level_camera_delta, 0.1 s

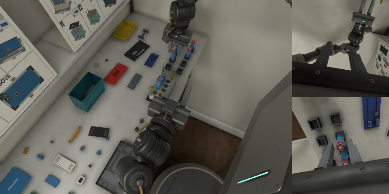R 142 671 639, 0 100 0, -89 0 46, 31. L 118 515 339, 45 1 90, -90 0 45, 40. Base. Camera 1585, 2 86 51, 100 -2 0

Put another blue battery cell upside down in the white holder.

R500500500500500500478 L500500500500500500500 B500500500
